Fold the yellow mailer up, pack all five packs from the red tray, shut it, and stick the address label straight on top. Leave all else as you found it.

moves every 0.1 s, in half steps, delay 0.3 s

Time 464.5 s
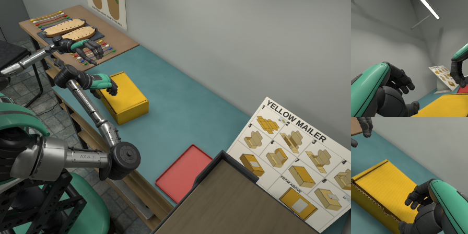C550 R442671423506599514570486570031t515523624i521569625m504569625r488570622l472572609e474657338 L425665470574545450447584496023t515472624i521435625m504434625r488434621l472432609e322675435

hold
Ri500502500 B500500495
B500500482
B500500465
B500500450
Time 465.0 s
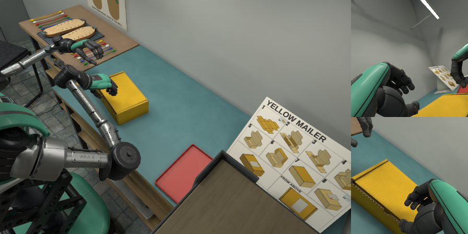C550 R442671423506599514570486570028t515526624i521568626m504569626r488570622l472572609e474657337 L425665470574545450447584496023t515472624i521435625m504434625r488434621l472432609e322675435

B500500441
B500500440
B500500446
B500500458
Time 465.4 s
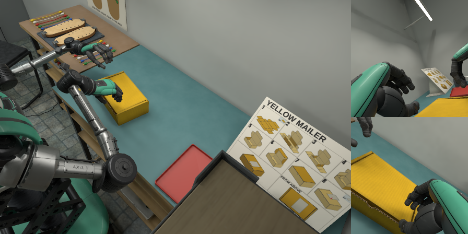C550 R451671414508599513577486562028t515525624i521569625m504569626r488570622l472572609e473657327 L439665463568544441446584502023t515472624i521435625m504434625r488434621l472432609e330675439

B500500476
hold
hold
hold
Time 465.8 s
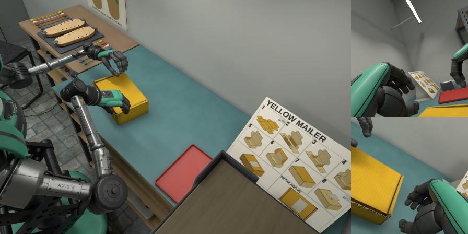C550 R459671402509599512585486550028t515525624i521569625m504569626r488570622l472572609e468657311 L454665451559545432447584510023t515472624i521435625m504434625r488434621l472432609e345675444

hold
hold
R541494492501510492500
R582490485502520484500
R599490485502524482500
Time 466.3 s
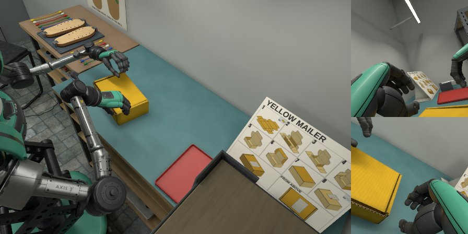C550 R459671401510599512586486549028t515525624i521569625m504569626r488570622l472572609e467657310 L455665451558544432447584510023t515472624i521435625m504434625r488434621l472432609e346675445

R601492486502524482500
R600492483502524482500
R596492478502524484500e509480480
R593490466502526490500e510480474
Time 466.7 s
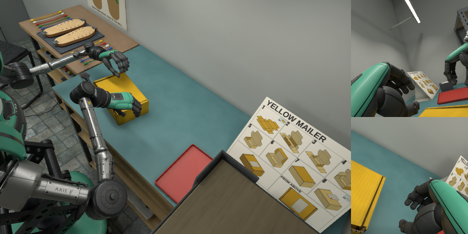C550 R474670399520597511589478539028t515525624i521569625m504569626r488570622l472572609e469654306 L455665451558545432447584510023t515472624i521435625m504434625r488434621l472432609e346675445

R592490453502526494500e507482469
R592490446501526496500
R590490446501528496500
R585496444499528496500
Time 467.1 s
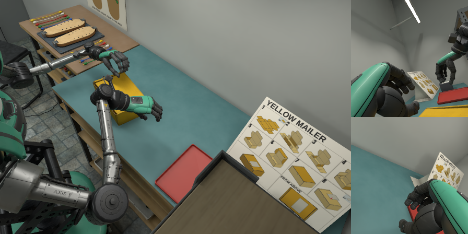C550 R493668395531595508591468525028t515525624i521569625m504569626r488570622l472572609e471651302 L455665451558545432447584510023t515472624i521435625m504434625r488434621l472432609e346675445

R578502437499526497500
R576504432501526498500e500486470
R579504429501528498500e501484473
R577506428498526493500e501488475
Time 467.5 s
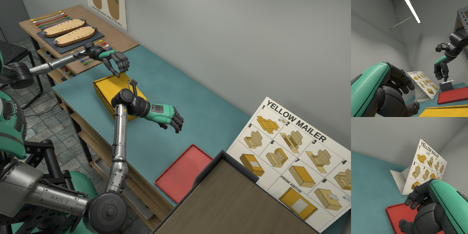C550 R515667381535594501594465503028t515525624i521569625m504569626r488570622l472572609e471648296 L455665451558545432447584510023t515472624i521435625m504434625r488434621l472432609e346675445

R573510429496524488500e496494475
R569512429495522485500e496496477
R568510425495522483500e496494477
R566514424495520483500
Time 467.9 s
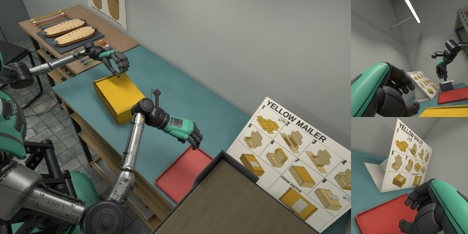C550 R532668366536593494592463485028t515525624i521569625m504569626r488570622l472572609e471645290 L455665451558545432447584510023t515472624i521435625m504434625r488434621l472432609e346675445

R564516423496520482500
R553518426493520478500
R541516428488518474500
R536516430484516473500
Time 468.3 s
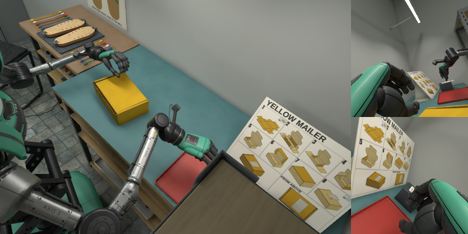C550 R547670349544588484584453472028t515525624i521569625m504569626r488570622l472572609e470644285 L455665451558545432447584510023t515472624i521435625m504434625r488434621l472432609e346675445

R537516428484516473500e496502492
R538518425485516471500e498502495
R542518422483516470500
R541520423483516470500
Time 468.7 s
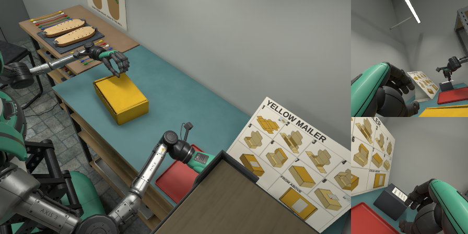C550 R557674333556577471570437466028t515525624i521569625m504569626r488570622l472572609e468646282 L455665451558545432447584510023t515472624i521435625m504434625r488434621l472432609e346675445

R538518431484516473500
R523510460491510484500
R509502488
hold
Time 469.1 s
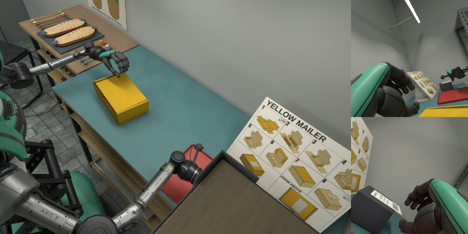C550 R566677315566560455550420467028t515525624i521569625m504569626r488570622l472572609e468647282 L455665451558545432447584510023t515472624i521435625m504434625r488434621l472432609e346675445

hold
hold
hold
R514512490497500497500
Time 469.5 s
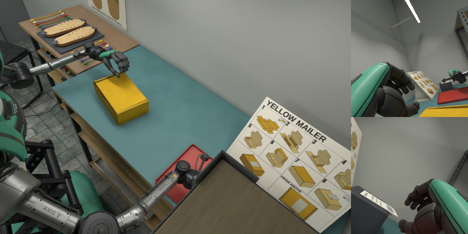C550 R570678310568553449543415469028t515525624i521569625m504569626r488570622l472572609e468649284 L455665451558545432447584510023t515472624i521435625m504434625r488434621l472432609e346675445

R528524481495500492500
R535532479495500492500
R537532480496498494500
R538520478498498495500
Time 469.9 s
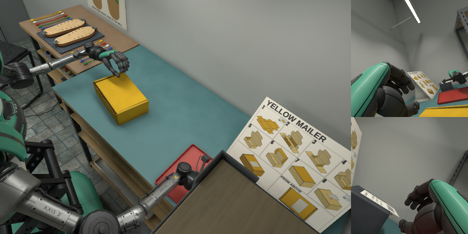C550 R572680308569551449541414470028t515525624i521569625m504569626r488570622l472572609e468649285 L455665451558545432447584510023t515472624i521435625m504434625r488434621l472432609e346675445

R537506475
R534500476500500500500
R530500477
R518500485
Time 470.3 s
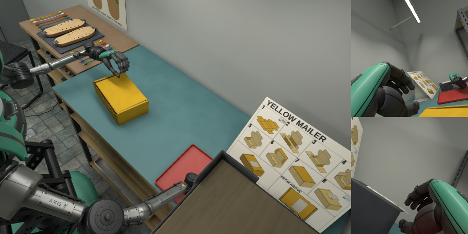C550 R580685304571547448538411473028t515525624i521569625m504569626r488570622l472572609e469652293 L455665451558545432447584510023t515472624i521435625m504434625r488434621l472432609e346675445

hold
hold
hold
hold
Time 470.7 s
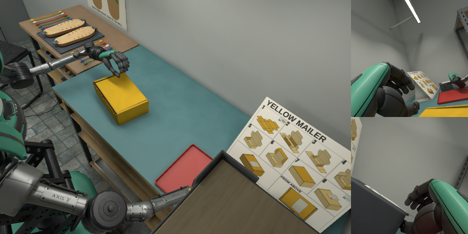C550 R585685300571547448538412473028t515525624i521569625m504569626r488570622l472572609e470651298 L455665451558545432447584510023t515472624i521435625m504434625r488434621l472432609e346675445

hold
hold
R499500497
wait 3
Rt500505500i500495500m500494500r500495500l500495500
hold
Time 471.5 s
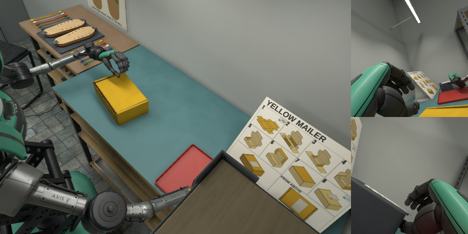C550 R585685299571547448538412472028t515525624i521569625m504569626r488570622l472572609e470651298 L455665451558545432447584510023t515472624i521435625m504434625r488434621l472432609e346675445

Rt500505500i500495500m500494499r500495500l500495500
Rt500505500i500495500m500494499r500495500l500495500
Ri500495500m500494500r500495500l500495500
Rt499504500i500495500r500495500l500495500
Rt499505500i500495500m500495500r500495500l501495500
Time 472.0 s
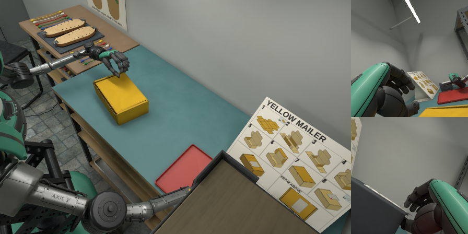C550 R585685299571547448538412472018t516530625i521563625m504563625r488564622l472566609e470651298 L455665451558545432447584510023t515472624i521435625m504434625r488434621l472432609e346675445

Rt500505500i500495500m500494500r500495500l501495500
Rt500505500i500494500m500494500r500495500l500495500
Rt500505500m500500499r500495500l500495500
Rt500505500i500500499r500495500l500496500
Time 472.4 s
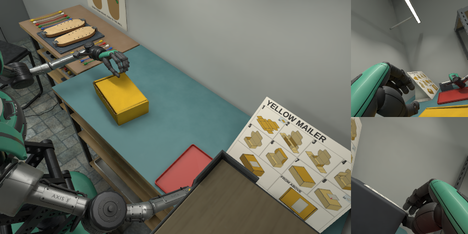C550 R585685299571547448538412472006t515536625i521557626m504556626r488558622l472560609e470651298 L455665451558545432447584510023t515472624i521435625m504434625r488434621l472432609e346675445

Rt501507497i500495498m500495498r500493500l500494500
Rt501507497i499494498l500495500
Rt502508497i499492498m501493499l500496500
Rt502509496
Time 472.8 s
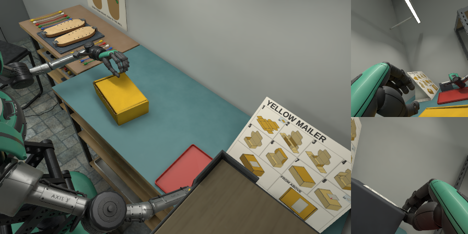C550 R585685299571547448538412473000t514541625i521556626m504556625r488552622l472554609e470651298 L455665451558545432447584510023t515472624i521435625m504434625r488434621l472432609e346675445

R499494502t502510496i500493497
R501482504t502511496i500492497m500494497
R497464508t501512495
R492446510t502513495m500494497e504476465
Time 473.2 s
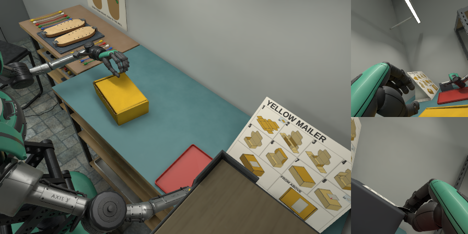C550 R585685299571547448538412473000t515542624i521554626m504554626r488547622l472549609e470651298 L455665451558544432447584510023t515472624i521435625m504434625r488434621l472432609e346675445

R490438511t501514495i499491497
R492438510500498500500t501515494i499490496
R497450526502492507500t501514494i499491496 L496500501501496504500
R500462551505482515500t501512495 L490498503503490510500
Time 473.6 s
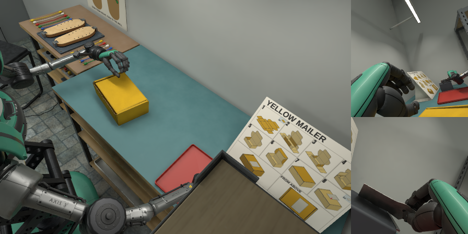C550 R584676301571547448538412473000t515542623i521553626m504553626r488547622l472549609e470649293 L455665451558545432447584510023t515472624i521435625m504434625r488434621l472432609e346675445

R502470571508472520500i499492497 L487496506504486512500
R499474578509470522500 L486498508503486514500
R497476578507470522500t501513495 L485498505505486515500
R498478576508470520500t501512496 L487498506505486515500
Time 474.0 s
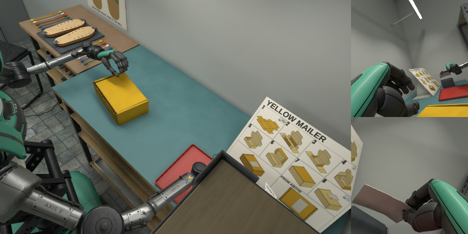C550 R584667309572553456547415474000t515542623i521553625m504553626r488547622l472549609e471644286 L454665452559548436443582509023t515472624i521435625m504434625r488434621l472432609e343675445

R498478574510470521500t501514495i499491497m500494497e509478499 L487498506503486514500
R502478575509472522500t502516493i499490496m501493496 L487498506503486514500
R502478577507472522500t502518492i499489495 L487498506504488512500
R500482577507470522500 L487498506504488512500
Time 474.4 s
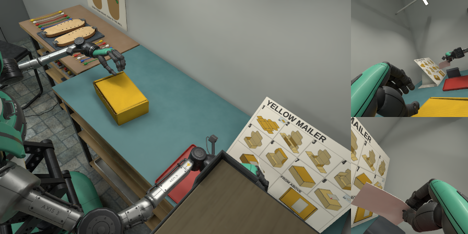C550 R584663325571565473562424481000t515542623i521553626m504552626r488547622l472549609e471641284 L451665453560556443435576505023t515472624i521435625m504434625r488434621l472432609e335672447

R488482574506468519500 L486498508505486515500
R471482573502468518500m500492496 L486498510505484517500
R461480571498468516500 L486496510505484517500
R459482572496466516500e506482500 L486498508505484515500
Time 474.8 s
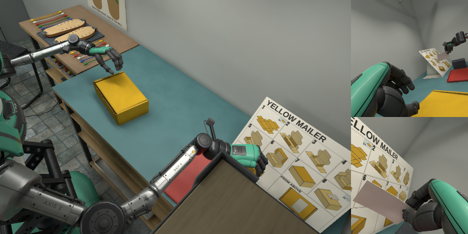C550 R583659344562579493578438494000t515543623i522553625m505553626r488547622l472549609e474637287 L448665455559564451426568500023t515472624i521435625m504434625r488434621l472432609e328668449

R459484572496466516500e507480505 L486500508505484515500
R461486571498466516500 L486500508505484517500
R461484571498466516500 L486496510505484517500e471438526
R463484572496466516500 L484498509505486517500e474436525
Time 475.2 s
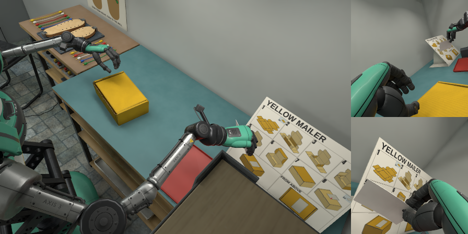C550 R575656361552585506584448515000t515543623i522553625m504553626r488547622l472549609e475634288 L445665458556573461419559493023t515472624i521435625m504434625r488434621l472432609e320660453

R461488571497466514500 L484498509505486515500
R458492568498466510500 L485498507505484517500
R455494564500464506500t501514494i499491496 L485498507505482517500
R451492565501464504500t501512496i499492497m500493497 L485498505506484517500
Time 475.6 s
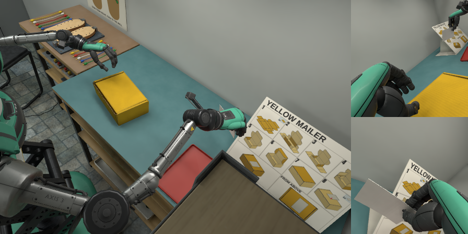C550 R566653377539591515583459537000t515543623i522553625m504553626r488547622l472549609e476631292 L441665460551581470414549485023t515472624i521435625m504434625r488434621l472432609e314648458

R449494562499464502500t501514494i498491496m500492496 L485500505506484517500
R448498562500464500500t501512496i498492497m500493497 L486500508504482518500
R449502564500462500500i499491497e502496518 L486498508504482518500
R448504566502462501500t501511496 L486496508506482517500
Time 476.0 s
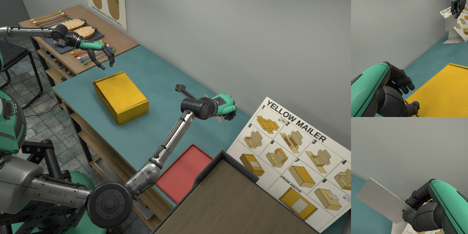C550 R556651391529593524572463558000t515542624i522553625m504552626r488547622l472549609e477630296 L438665462543588479411539477023t515472624i521435625m504434625r488434621l472432609e311637461

R447502564503464499500t501513494i500490496m501494496 L486498508506482517500
R444504558504466499500t501511496i499492497 L486498510505484517500
R438506552509466499500 L486498508505484517500
R433508548514466497500t501513495i499492497 L488498509505484517500e513444517
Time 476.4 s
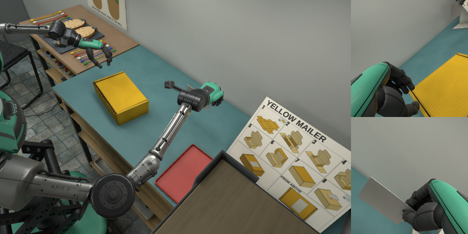C550 R545652406522593531553462576000t515542624i521553626m503552626r488547622l472549609e478630301 L435665464534593488411528465023t515472624i521435625m504434625r488434621l472432609e312634462

R435510544516466497500 L488500509505484517500e512410519
R437510545516466497500t501514494i500490496 L486500508505486517500e518388515
R437510545518466498500t501516493i499489495m501493496 L485500507505486517500e521392508
R437512543516466497500t501517493m501492496 L485498507505484517500e526416503
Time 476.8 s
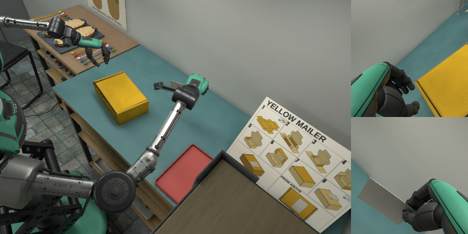C550 R531653418515589542531455584000t515542624i521553626m504552625r488547622l472549609e477634304 L432665466523597495413519455023t515472624i521435625m504434625r488434621l472432609e313627465

R437510543516466497500 L486498508505484517500e527434501
R437508545516468497500t500511496i500492497m500494497 L488500509505486515500
R434510535518468498500 L494500504504490512500
R435512521520470503500 L501502496
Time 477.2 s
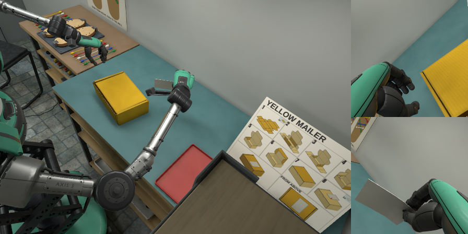C550 R517655428504584555509445583000t515542623i520553625m504552625r488547622l472549609e475641308 L428665468512599501417510446023t515472624i521435625m504434625r488434621l472432609e318606467

R435514510523470508500 L508502490
R435514508523470508500t501514494i499490496m501493496 L509504488
R435516508523470508500t501516493 L509504488
R435520508521472508500t501517493i499489495m501492496 L509504488
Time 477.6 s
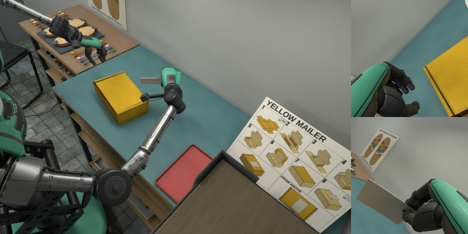C550 R503657435490575565491434575000t515542624i521553625m504552625r488547622l472549609e471649315 L427666469505600503420506441023t515472624i521435625m504434625r488434621l472432609e323596467

R435522510521472508500 L508504490
R436520513523470508500t500513495i499491496m500493496 L508506490
R434518512523470508500t501515494i498490496m500492496e475516540 L509504488
R437516509521470508500t501516494i498489496 L509504488
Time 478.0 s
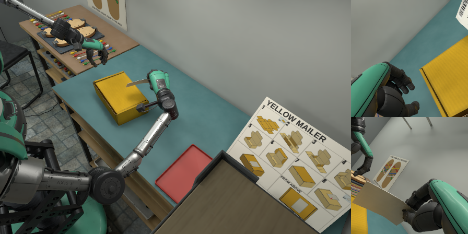C550 R488661437471563573480422559000t515542623i522553625m505552625r488547622l472549609e465659319 L429667466505600503419506441023t515472624i521435625m504434625r488434621l472432609e327593467

R453512506515478506500t501513495i499491496 L507502492
R476506502508488503500t500510496i499492497m500494497
L501500498
hold
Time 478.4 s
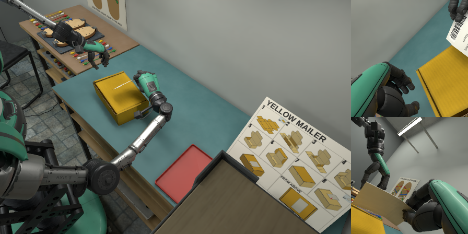C550 R474664440452548573474413541000t515542623i521553625m504552625r488547622l472549609e459663327 L431668464505600503419506441023t515472624i521435625m504434625r488434621l472432609e330591468

Rm501494497
hold
hold
R502500501
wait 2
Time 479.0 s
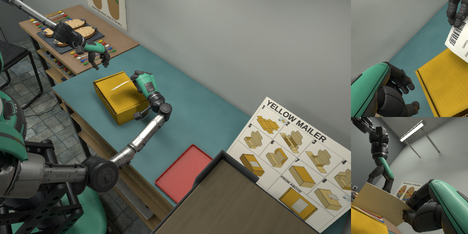C550 R472664440450547573473412538000t514542623i521553625m504552625r488547622l472549609e458663330 L431668464505600503419506441023t515472624i521435625m504434625r488434621l472432609e331590468

hold
R491522512500506500500
R485542522499510502500
R484546520499510502500
R490534511 L500500500
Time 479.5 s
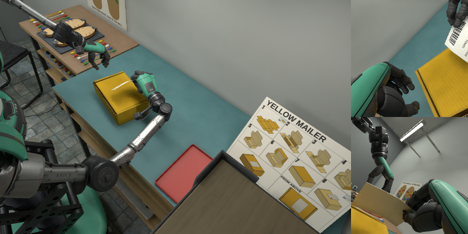C550 R472664440450547573473412539000t514542623i521553625m504552625r488547622l472549609e458663330 L431668464505600503419506441023t515472624i521435625m504434625r488434621l472432609e331591468

R497524503 L507504492
R501512498500502500500 L515508482
R503508497 L522512476
R504506495 L524514475
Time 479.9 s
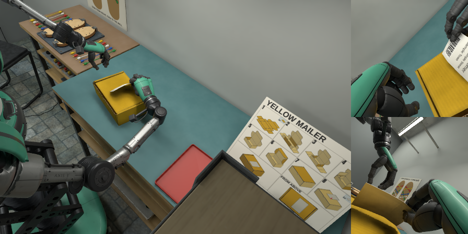C550 R469673444454547575476412540000t514542623i521553625m504552625r488547622l472549609e454666331 L431668464505600503419506441023t515472624i521435625m504434625r488434621l472432609e331591468

R502508494 L521512478
R505514493 L516508480
R504512495 L515506476
R501506496 L519508471
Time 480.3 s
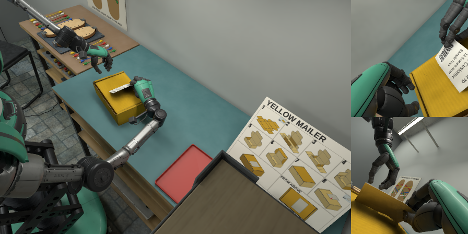C550 R470675443455547576477412540000t514542623i521553625m504552625r488547622l472549609e454667331 L435670460505600503419506441023t515472624i521435625m504434625r488434621l472432609e339587468

R501504496 L522508468
R503506497 L524506470
R503506499 L524504470
R501504498 L520504469
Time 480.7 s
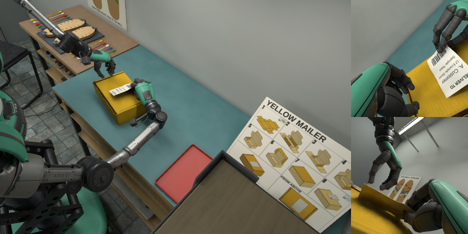C550 R471678442454547576477412540000t514542623i521553625m504552625r488547622l472549609e453667331 L439672454505600503419506441023t515472624i521435625m504434625r488434621l472432609e347585467

L511502481
hold
L500500500
hold
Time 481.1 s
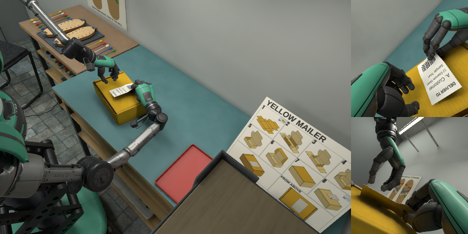C550 R471679442454547576477412540000t514542623i521553625m504552625r488547622l472549609e453667331 L444674447505600503419506441023t515472624i521435625m504434625r488434621l472432609e356584466

hold
R501498498500496500500
R501498498500492500500
R498498499500490500500
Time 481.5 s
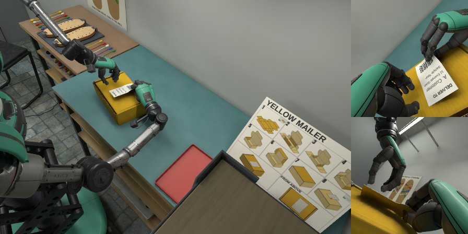C550 R471679442454547576477412540000t514542623i521553625m504552625r488547622l472549609e453667331 L445674447505600503419506441023t515472624i521435625m504434625r488434621l472432609e357584466

R501500498500492500500
R501500498
R500498500500498500500
hold
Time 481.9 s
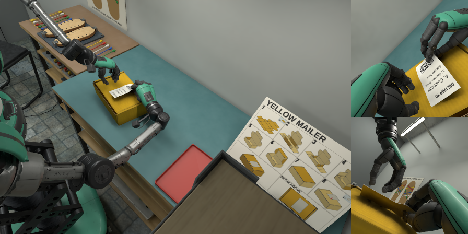C550 R471679441452547574475412540000t514542623i521553625m504552625r488547622l472549609e454665334 L445674447505600503419506441023t515472624i521435625m504434625r488434621l472432609e357584466

hold
L522506468e537506497
L542514439e573518493
L540520442e569518491
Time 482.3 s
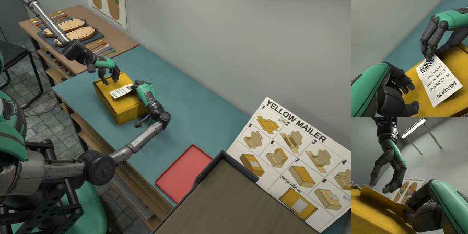C550 R471679441449547573474412539000t514542623i521553625m504552625r488547622l472549609e455664335 L445674447505600503419506441023t515472624i521435625m504434625r488434621l472432609e357584466

L528522463e546524498
L513522481e526528503
L503522492e512526507
L501518496e509518503
